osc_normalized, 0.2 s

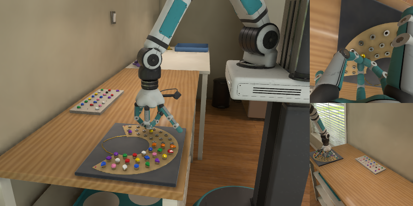R 441 240 40, 0 0 -100, 60 80 0, 0, tips 0 -7 134, 113 -36 129, 6 5 137, -6 5 137, -113 -36 129. Base. Camera 257 1076 444, 18 -92 -34, -98 -19 -1

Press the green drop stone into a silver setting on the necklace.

[0.133, -0.064, 0.054, 0.000, 0.000, 0.000, 0.76, 0.000, -0.068, 0.000, 0.000, 0.000, 0.000, 0.054, 0.063, 0.005, -0.044, 0.062, -0.013, 0.000, 0.000, 0.000, 0.000, 0.000, 0.000]
